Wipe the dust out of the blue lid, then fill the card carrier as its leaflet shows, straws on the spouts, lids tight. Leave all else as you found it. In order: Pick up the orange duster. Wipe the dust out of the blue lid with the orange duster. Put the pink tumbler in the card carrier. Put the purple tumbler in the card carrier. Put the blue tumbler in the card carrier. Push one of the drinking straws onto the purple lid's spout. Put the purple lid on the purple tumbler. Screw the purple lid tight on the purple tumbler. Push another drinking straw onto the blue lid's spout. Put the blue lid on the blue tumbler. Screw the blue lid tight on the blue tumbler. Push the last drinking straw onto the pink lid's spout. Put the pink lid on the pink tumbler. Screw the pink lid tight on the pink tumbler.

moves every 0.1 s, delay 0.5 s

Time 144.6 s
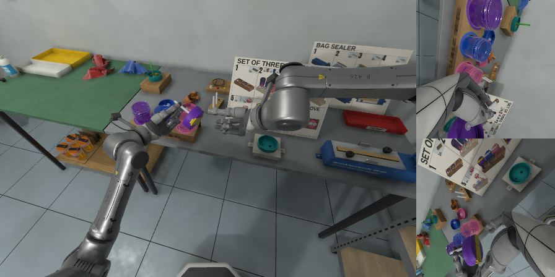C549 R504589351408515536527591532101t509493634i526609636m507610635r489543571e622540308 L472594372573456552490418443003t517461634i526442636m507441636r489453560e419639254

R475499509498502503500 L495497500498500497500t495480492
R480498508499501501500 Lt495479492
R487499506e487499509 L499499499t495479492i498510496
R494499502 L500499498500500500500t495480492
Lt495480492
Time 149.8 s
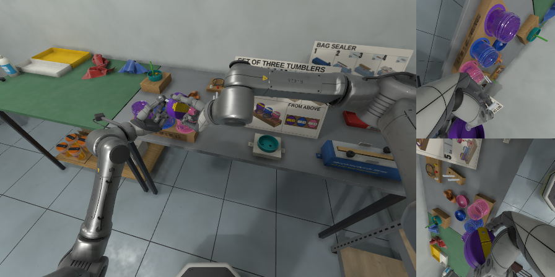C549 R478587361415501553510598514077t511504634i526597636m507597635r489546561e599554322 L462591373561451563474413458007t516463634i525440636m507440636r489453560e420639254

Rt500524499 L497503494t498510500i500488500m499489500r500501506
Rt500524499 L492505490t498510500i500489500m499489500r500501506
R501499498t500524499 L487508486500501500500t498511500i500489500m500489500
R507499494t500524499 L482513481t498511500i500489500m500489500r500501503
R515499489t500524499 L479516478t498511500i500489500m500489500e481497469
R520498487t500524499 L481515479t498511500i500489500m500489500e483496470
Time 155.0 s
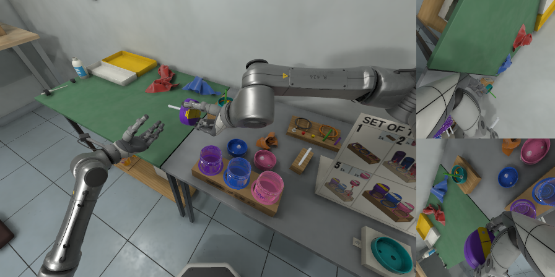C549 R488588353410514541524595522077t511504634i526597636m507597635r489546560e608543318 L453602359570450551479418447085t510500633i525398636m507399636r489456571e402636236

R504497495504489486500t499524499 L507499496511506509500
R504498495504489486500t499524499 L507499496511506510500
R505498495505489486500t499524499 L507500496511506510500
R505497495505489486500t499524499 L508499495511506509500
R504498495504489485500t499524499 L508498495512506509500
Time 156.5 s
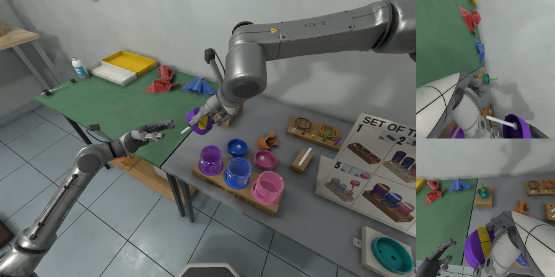C549 R496588345435576499555548568077t511504634i526597636m507597635r489546560e596515320 L465603351598479500490456411085t510500633i525398636m507399636r489456571e384624247

R503499494504489485500t499524499 L509498495511506509500
R503498494504489486500t499524499 L509498495511506509500
R504499493504489486500t499524499 L509498495511506509500
R504499493505489486500t499524499 L509498495511506510500
R503499493505489486500t499524499 L509498495511505510500
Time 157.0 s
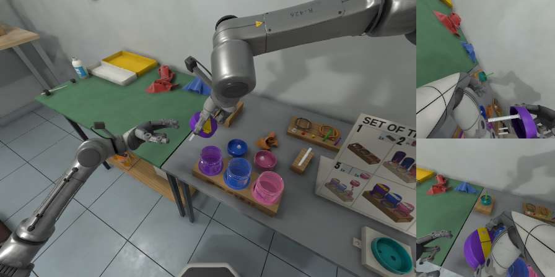C549 R499588342457590495550528582077t511504634i526597636m507597635r489546560e588507321 L470603349599497487487473405085t510500633i525398636m507399636r489456571e382622251

R503499493504489486500t499524499 L509498495511505509500
R503500493503491488500t498524499 L508498495510505507500
R503500495503493491500t498524499 L506498496507504505500
R502499497502496495500t498524499 L504499498504502503500
Rt498524499
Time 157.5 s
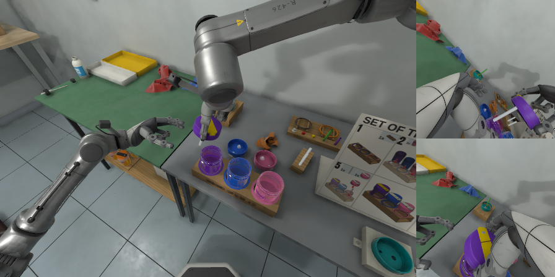C549 R501589340483599496537510592077t511504634i526597636m507597635r489546560e578501321 L474603346596517478480490403085t510500633i525398636m507399636r489456571e380618257

Rt498524499
Rt498524499
Rt498524499
Rt498524498
Rt498524498i498489500
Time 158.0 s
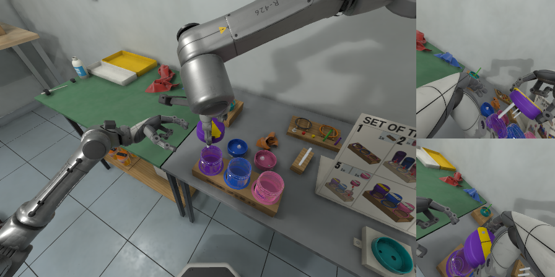C549 R503589338500600500525500597077t511504634i526597636m507597635r489546560e573498321 L477604345592529475474500403085t510500633i525398636m507399636r489456571e380617260

Rt498524499 L502498499
Rt498524499
Rt498524499 L502499499
Rt498525499m501488499
Rt498525499
R501501499t498525499 L502500498
R501505499t498525498i499489500 L504505498
R501511499t498525498 L507513497
R501519498t498525498 L511523496
R501525498t498524498 L515530495
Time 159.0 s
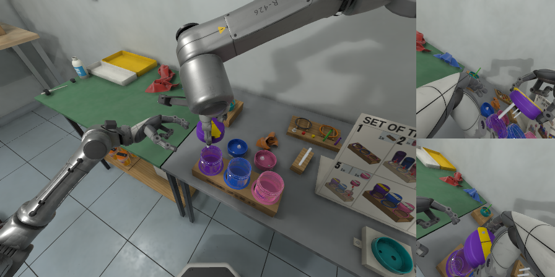C549 R503589338500600500526500597077t511504634i526597636m508597635r489546560e573498321 L477604345592529475474500403085t510500633i525398636m507399636r489456571e380617260

R502528499t498524499 L516532495
R502527499t498524499 L516531495
R501521499t498524499 L513525496
R501513499t498525499 L508516497
R501505498t498525499 L504507498
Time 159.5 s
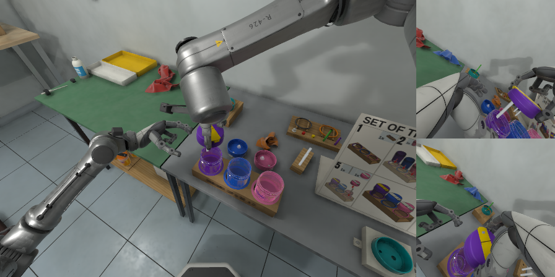C549 R503597338500600500526500597077t511504634i526597636m508597635r489546560e571503323 L481613344592529475474500403085t510500633i525398636m507399636r489456571e383621257

Rt498525498
R501499499t498524498
Rt498524498
Rt498524499
Rt498524499
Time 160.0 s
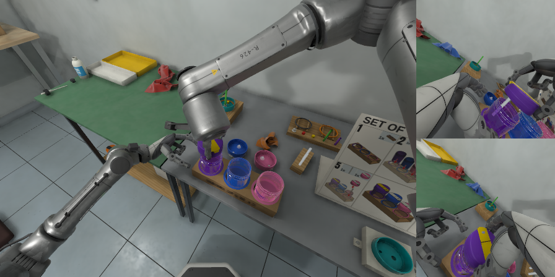C549 R503606338500600500526500597077t511504634i526597636m508597635r489546560e568510326 L486624342593529475474500403085t510500633i525398636m507399636r489456571e388625255

Rt498524499
R502499499t498525499m499488499
Rt499525499
Rt499525499
Rt499524498
Rt498524498
R502502501497500500500t498524498e504501500 L502499498
R503507505492500502500t498524499e513507501 L503500498
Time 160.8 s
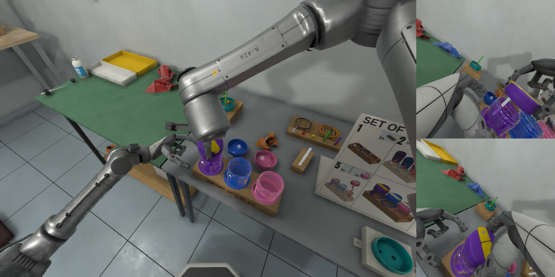C549 R503606338500600500526500597077t511504634i526597636m507597635r489546560e568510326 L486624342592529475474500403085t510500633i525398636m507399636r489456571e388625255

R504511507489500503500t498524499e518513502 L506501498
R505514506490500502500t498524499e515516503 L509502498
R504512503493500501500t498525499e508512502 L510502497500500501500
R501508499t498525499 L510501496
R499504495t498525499 L510501495
R499501492t498524498 L511502495
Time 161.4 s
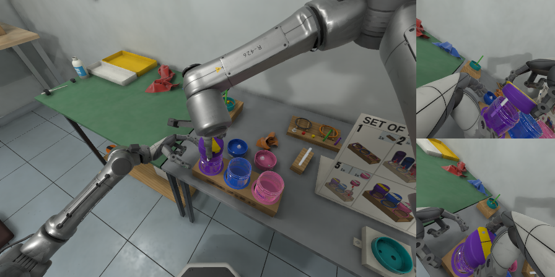C549 R504609339498600492526508596077t511504634i526597636m507597635r489546560e571511326 L487624342593529475474500403085t510500633i525398636m507399636r489456571e389625255

R500500492t498524498 L511503496
R500501494t498525498 L511503497
R500502496502500500500t498524499 L511503497
R500502496504500499500t498524499 L511503496
R499501496507500498500t498524499 L511502496
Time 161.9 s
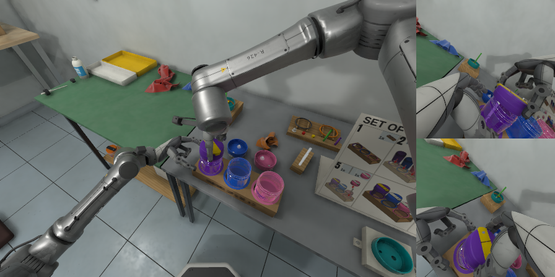C549 R504613339497599484525516595077t511504634i526597636m507597635r489546560e574515327 L491625341592529475474500403085t510500633i525398636m507399636r489456571e392627255

R499501496509500498500t498525498 L511502496
R499502496510500498500t498525498 L510502496
R500503498508500498500t498525498 L510502496
R501503500505500498500t498524498 L509502497
R502503501t498524499 L507501498
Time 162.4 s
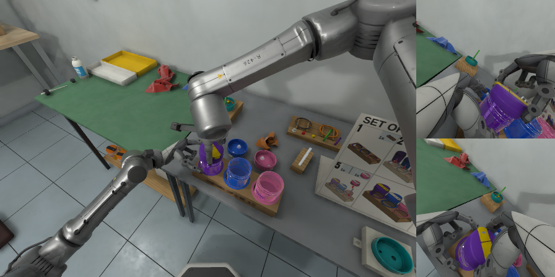C549 R504614337498599488526512596077t511504634i526597636m507597635r489546560e571516327 L497627339592529475474500403085t510500633i525398636m507399636r489456571e396630254

R502502501t498524499m501488498
Rt498524499
Rt498525499 Lr500500501
Rt498525499
Rt498525499 L501500499t500498501i500499500
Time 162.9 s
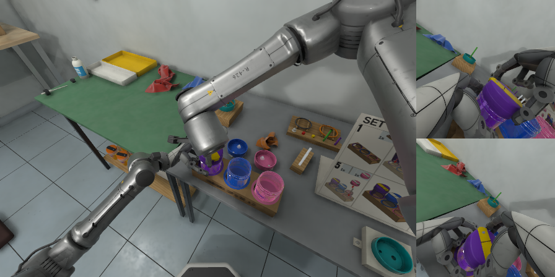C549 R503616337501600501526499597077t511504634i526597636m507597635r489546560e564516328 L502629338592529475474500403085t510500633i525398636m507399636r489456571e400632254

Rt498525499 Lt501495501i500503500m500503500
Rt498525499 Lt501494500m500504499
Rt498525499 Lt501497500i500504500m500504500
Rt498525499 Lt500498500i500504500m500505500
Rt498525499 Lt501496500i500504500m500505500
Rt498525499 Lt501496500i500504500m500505500
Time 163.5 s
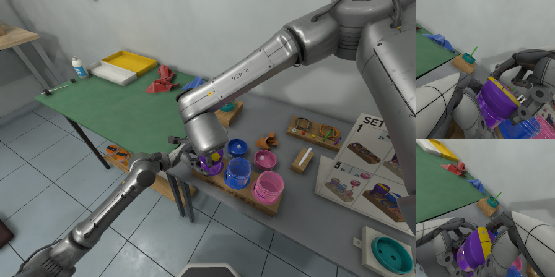C549 R503617338501600501526499597077t511504634i526597635m508597635r489546560e564516329 L502629338592529475474500403083t511498634i525398636m507399636r489457572e400633254

Rt498525499 Lt500501500i500504500m500501500
Rt498525499 Li500504500
Rt498525499 Lt500492500i500502500m500504499r500500499
Rt498525499m499489499 Lt501477499i499509500m500511499r500500497
Rt498525499 Lt502465495i499515499m500517497
Rt498525499 Lt502465495i499517499m500518497r500500497
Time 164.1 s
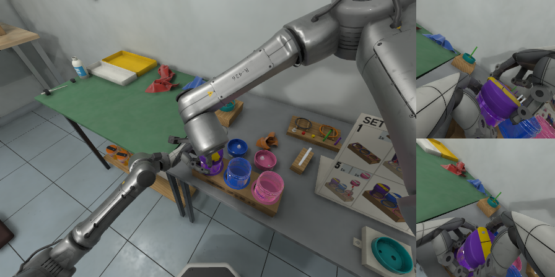C549 R503617338501600501526499597077t511504634i526597635m508597635r489546560e564516329 L502629338592530475474500403072t511494634i525406636m507406636r489457572e400633254

Rt498525499m500488499 Lt502464493i499518498m499519496r500500497
Rt498525499 Lt502465494i499519498r500500497
Rt498525499 Lt502465494r500500497
Rt498525499 Lt502465494i499518499r500500497
Rt498525499 Lt502464494r500499497
R501500499500508500500t498522499i499491501m500490499 Lt502464494r500499497
R501500499500520500500t498520499 Lt502464494r500499497
R501500499501533501500t498519499i499492500m500491499 Lt502465494r500499498
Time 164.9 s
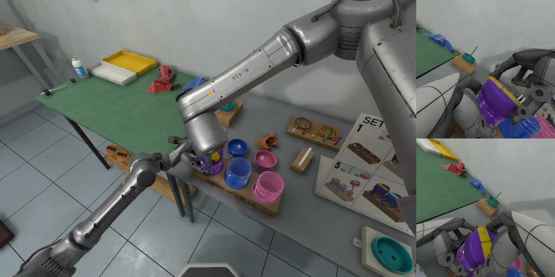C549 R503617338501600501526499597077t511504634i526597635m507597635r489546560e564516328 L502629338592530475474500403067t512491634i526408635m507407635r489456566e401633253

R500500499501543501500t497518499i499493500 Lt502465494
R500500499500549500500t498517499m500492499 Lt502465494r500498499
R501500499500550500500t498517500e481520503 Lt502465494m500519497
R501500499501550500500t498517500i499494500e482511501 Lt502465494
R501500499501551500500t498517500m500493499e487510501 Lt501465494
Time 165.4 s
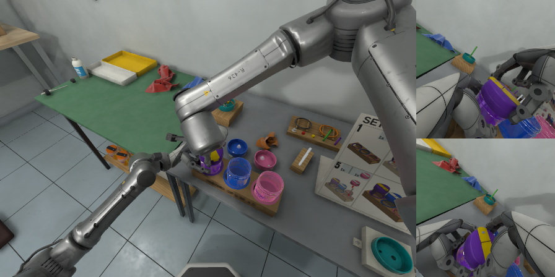C549 R503617338501600501544499590077t511504634i526597636m508597635r489546560e560519330 L502629338592530475474500403067t512491634i526407636m507407635r489455562e400632254

R501500500500551500500t498517500m500493500e490506500 Lt501465494
R502501500500551501500t498517500 Lt501465494
R502500500501551501500t498517500i499495501m500494500 Lt501465494
R502500500501551501500t498517500 Lt501465494i498519498
R502500500500551501500t498517500e520519503 Lt501465494
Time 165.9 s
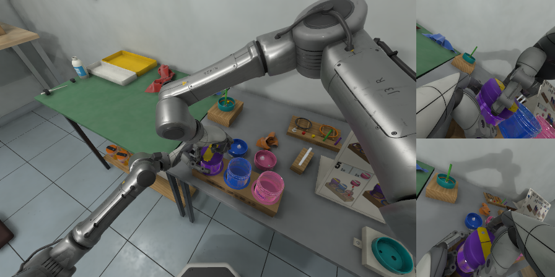C549 R503617337501600501597499523077t511503634i526597636m508596635r489546560e550527331 L502629338592530475474500403067t512491634i526407636m507407635r489453560e401632253

R502500500500551501500t498517500 Lt501465494
R502501500501551501500t498517500 Lt501465494
R503501500501551501500t498516500m500493499 Lt501465494
R503501500501551501500t498516500i499494500 Lt501465494
R503501500501552502500t498516500 Lt501465494
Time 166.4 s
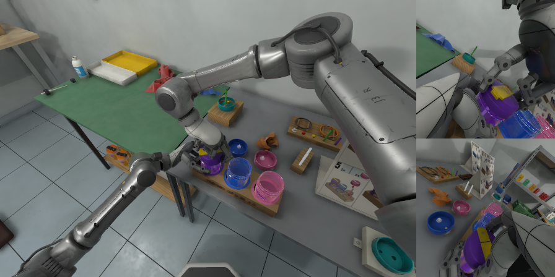C549 R503617337501600501577500436078t511503634i526597636m508597635r489546560e555535332 L502629338592530475474500404067t512491634i526407636m507407635r489453560e401632254

R502501500501547502500t498516500 Lt501465494
R502500500500538502500t498516500 Lt501465494i498518498
R502500500500525501500t498515500 Lt501465494
R502500500501512501500t498515500 Lt501465494
Rt498515500 Lt501465494
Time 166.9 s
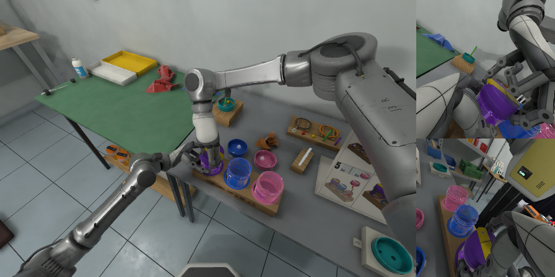C549 R503617337502600501505501400078t511503634i526597636m508597635r489546560e570540331 L502629338592530475474500404067t512491634i526407636m507407635r489453560e401633254

Rt498515500 Lt501465494
Rt498514500 Lt501465494
Rt499507500i500497500m500496500 Lt501465494
R502500499500500501500t500499500i500501500m500500501 Lt501465494
Rm500501500 Lt501465494
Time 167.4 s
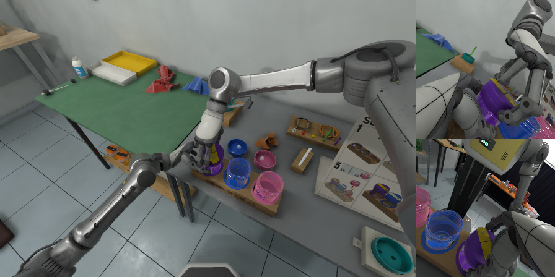C549 R503618337501600500450501413078t511504634i526598636m507598635r489546560e585542328 L502629338592530475474500404067t512491634i526407636m508407635r489453560e400633253

Ri500501500 Lt502465494
Rt500499500i500501500m500501499 Lt502465494
Rt500499500i500502500m500501500 Lt502465494
R501495499t499495500i500505500m500505500r500499501 Lt501465494
R500488499t499495500i500505500m500507501r500498505 Lt501465494
R500483499m500505501r500497507 Lt501465494
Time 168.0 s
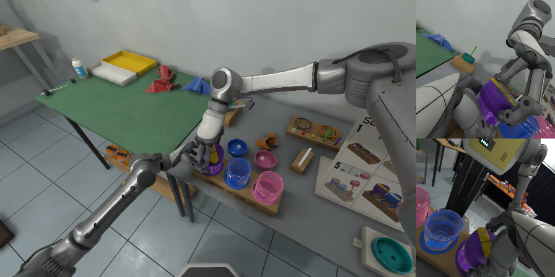C549 R503618337500600499450499414081t511502634i526599636m507599635r489546560e586542328 L502629338592530475474500403067t512491634i526407635m507407635r489453560e400633253

R500481499m500501500r500498507 Lt501465494
R501485499500493500500r500499506 Lt501465494
R500493499500481500500r500500504 Lt501465494
R500499499500467500500 L500499499t501465494
R499500499500456499500 Lt501465494
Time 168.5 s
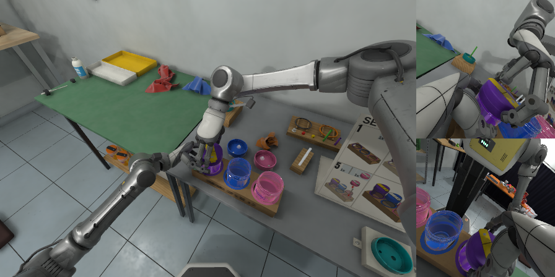C549 R503616337500600500450500414090t510498634i526604636m507605635r489545562e586541328 L502629338592530475474500403067t512491634i526408635m507407635r489453560e400633253

R499499499500451499500 Lt501465494
R499499498500449499500 Lt501465494
R500499498501449499500 Lt501465494
R500499499501449499500 Lt501465494
R500499499501449499500e467478498 Lt501465494
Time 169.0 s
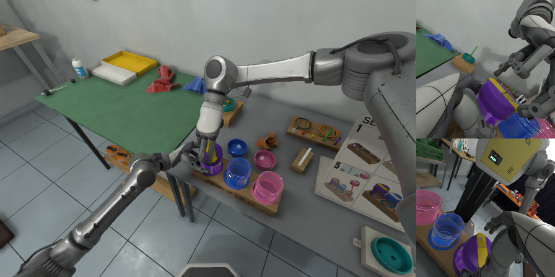C549 R504610338499600500482500402093t510497634i526605636m507605635r489543571e576538330 L502629338592530475474500403067t512491634i526408635m507407635r489453560e400633253

R501500499501449499500e469471496 Lt501465494
R501499498501448499500 Lt501465494
R501499498500449499500 Lt501465494
R501499499500449499500 Lt501465494
R501499499501449500500 Lt501465494
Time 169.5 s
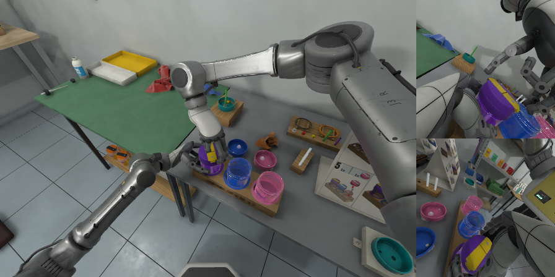C549 R503610337499600500567500426093t510497634i526605636m507605635r489543571e558532332 L502629338592529475474500403067t512491634i526408635m507407635r489453560e400633253

R500499499501449500500e500476494 Lt501464494
R501499499500449500500 Lt501464494
R501498499500449499500 Lt501464494
R501499498501450500500 Lt501465494
R501499498501455500500 Lt501465494
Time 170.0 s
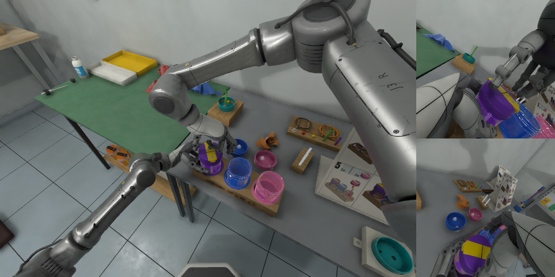C549 R504610338500600499600500500093t510497634i526605636m507605635r489543571e551522330 L502629338592529475474500403067t512491634i526408635m507407635r489453560e401632253

R501499499500463500500 Lt501465494
R501503499500476501500 Lt501464494
R501511498500489501500 Lt501464494
R501516498 Lt501464494
R501517499 Lt501465494
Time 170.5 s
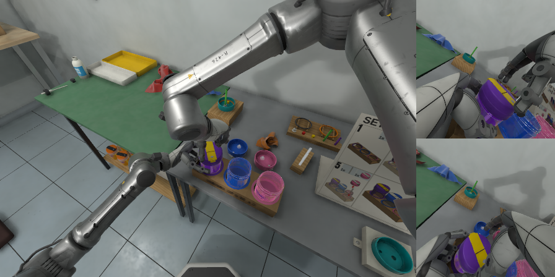C549 R503610338500600500553500585093t510497634i526605636m507605635r489543571e559509326 L502629338592529475474500403067t512491634i526408635m507407635r489453560e401633253

R501512499 Lt501465494
R501505499 Lt501465494
Lt501464494
Lt501464494
Rm500499500 Lt501465494
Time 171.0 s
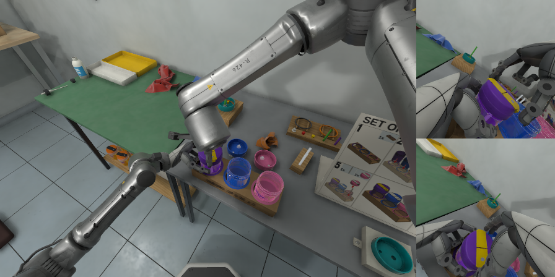C549 R503614337500600500525500597093t510497634i526605636m507605635r489543571e562510327 L502629338592529475474500403067t512491634i526408635m507407635r489453560e400633253

Rt501504500i500497500m500495500 Lt501465494
Rt501505500i500496500m500494500 Lt501465494
Ri500496500m500494500 Lt501464494
Rt500499500i500496500m500494500 Lt501465494
Rt500499500i500496500m500495500 Lt501465494
Ri500496500m500495500 Lt501465494
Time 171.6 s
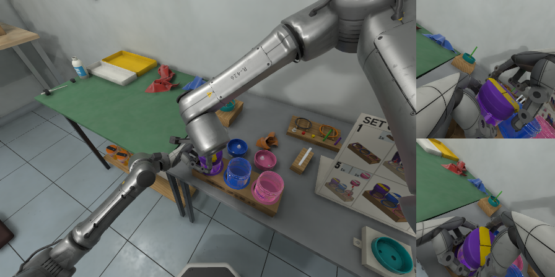C549 R504618338500600500526500597091t510497634i526605636m507604635r489543571e562513328 L502629338592529475474500403067t512491634i526408635m507407635r489453560e400633253

Ri500496500m500500501 Lt501464494
Rt500509501m500496500 Lt501464494
Rt501524501i499491501m500490499r500501497 Lt501464494
Rt502536498i498484500m499483497r500500497 Lt501464494
Rt501535497i498482500m499482497r500500497 Lt501464494
Rt501534496i498480499m499480496r500500497 Lt501464494
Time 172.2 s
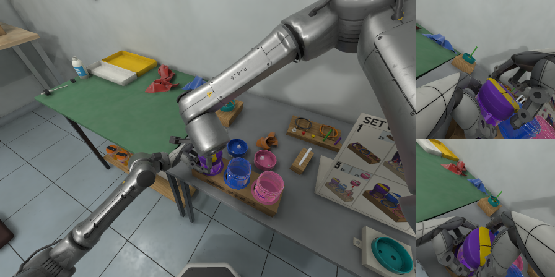C549 R504618338500600500526500597082t510499634i526598635m507596635r489543571e562513328 L502629338592529475474500403067t512491634i526408635m507408635r489453560e400633253

Rt501533496r500500497 Lt500465494
Rt501533496r500500497 Lt500464494
Rt501534497m500481497r500501497 Lt500464494
R500499499500509500500t501534497r500501497 Lt500464494
R500500499500522500500t500534497r500501497 Lt500464494
R500500499499536500500t500534497m500482497r500501498e480513504 Lt500464494
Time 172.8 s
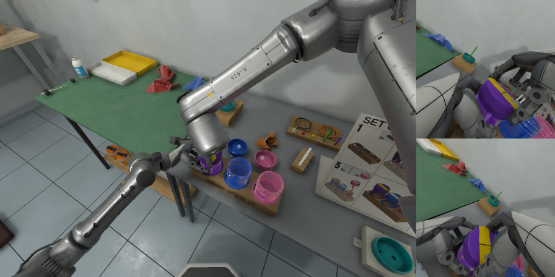C549 R504618338500600500525500597075t511505634i526597636m506595635r489544566e562513328 L502629338592529475474499403067t512491634i526408635m507408635r489453560e400632254

R501500499499547500500t500534497 Lt500465494
R501501500500553500500t500534497r500502499 Lt500465494
R501500500500555500500t500534497 Lt500465494
R501500500499556500500t500535497 Lt500465494
R501501501499556501500t500535497 Lt500466494
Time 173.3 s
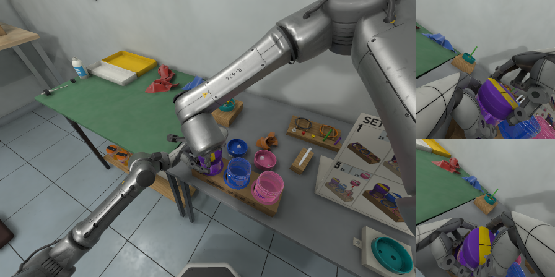C549 R503618338500600501545499589075t511504634i526597635m507594635r489545562e556516329 L502629338592529475474499403067t512491634i526408635m507408635r489453560e400632254

R502501501500555501500t500535497 Lt500466494
R502501501500555500500t500535497 Lt499466494m500520496
R503501501500555500500t499535497 Lt499466494i499520499
R503501501500556501500t499535497 Lt499466494
R504501501500556501500t499535497i499482500e529519501 Lt499467494e500500500
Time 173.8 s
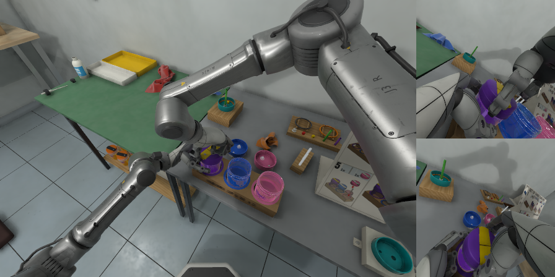C549 R503618337501600500599499514075t511504634i526596635m507594635r489547560e550529331 L502629338592530475474499403067t512490634i525407635m507407635r489453560e401632254

R504501501500556501500t499535497e535516501 Lt499466494
R504502501500550501500t499535497e535514498 Lt499466494e502502498
R504502501499541501500t499534496 Lt499466494
R504501501499532500500t499534496 Lt499466494
R503502501500524500500t498534497 Lt499467494i498520498
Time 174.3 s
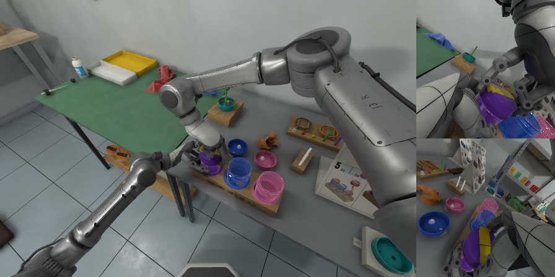C549 R503619337500600500566500425075t511504634i525596635m507594635r489547560e559540332 L503629338592530475474499404068t512490634i526406636m507406635r489453560e401633254

R503502500500521501500t498534497 Lt499467494
R503501500500523501500t498534497 Lt499466494
R504501500500524500500t498534497 Lt499467494
R504502500500522500500t498534497i497482499 Lt499467494
R503502500500516500500t499534497m498481497 Lt499467495
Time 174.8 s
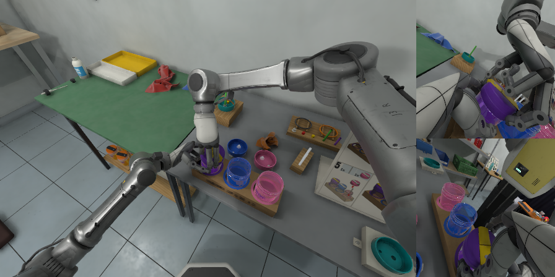C549 R503619337501600500499500400075t511504634i527597636m508594635r489547560e573544331 L503629338592530474473499404067t512490634i527406636m508407635r489453560e401633254

Rt499534497 Lt499467494
Rt499534497 Lt499467495
Rt499534497 Lt499467495
Rt499533497i496483499m498482497 Lt499469495i498519498
R503502500500504500500t499516500i498492500m499491499 Lt499485499i499509500m499510499
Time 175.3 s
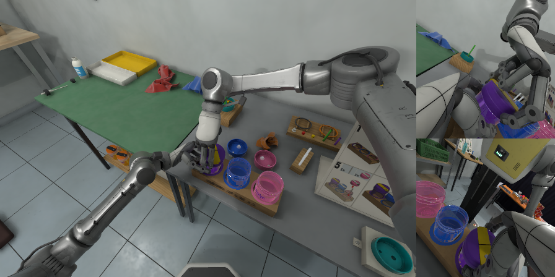C549 R503618337500600500466500406075t511504634i528596636m509595635r489547560e581545329 L503629337591530472471499404067t512489634i527406636m508406636r489453560e400632255

R503502500500501500500t500499500i500500501m500499500 Lt500500499i500499500m500499500
R502502500i500501500m499500500 Lt500501500
R502502500500502500500m499500500
Rt500500501i500501500m500501500 Lt500500501i500499500m500500499
Rt500499500i500501500 Lt500501500m500499500
R501497499t499496500i500505500m500505500r500499501 L498498500t499505500i500495500m500495500r500501501
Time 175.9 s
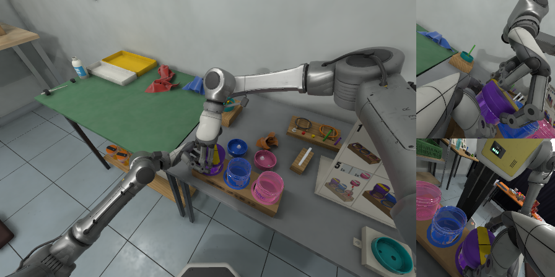C549 R503618337500600500465500406076t511504634i529597636m510595635r489547560e581545329 L502629337591530472471499404068t512490634i527406636m508406636r489453560e400632255

R500492499t499493500i498508500m499510501r500498505 L494497501t498510500i499491500m499492500r500502505
R500483499t499494500i497506500r500497507 L487494502t499508500r500503507
R499475498t500498500m498504500r500498507 L480491504t499504500i499497499m499498499r500503507
R499467498t500501500r500499506 L476483505t500499500r500501506
R499461498t500502500 L476473506i499502499
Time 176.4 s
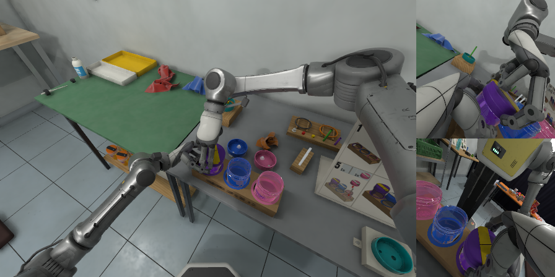C549 R503619337500600499465499406082t510501634i529599636m509598635r489547560e582545329 L502629338592529475474500404073t512492634i527403636m508404636r489453560e401633253

R500461499 L478463506i500502500m500501500
R501468499r500500501 L479455505r500500501
R501480499500492500500 L480451504
R501492499500481500500 L480452504i500501500
R500499499500468500500 L483459504
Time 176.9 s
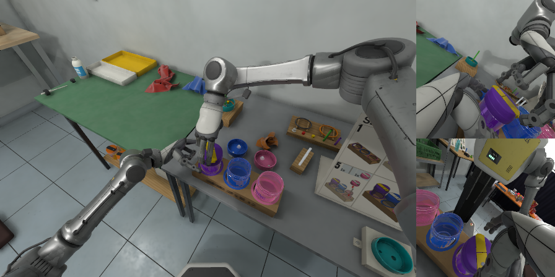C549 R503609337500600500465500407095t510495634i526606636m507606635r489544569e583540329 L494625340592530475474500403088t510501634i526396635m507398635r489457569e394629254

R500500499500458500500 L488470503
R499499498500453499500e459492505 L494482501
R500499498500451499500 L498492499
R500500498500451499500e459471498 L500497498
R501500498500451499500e459457493
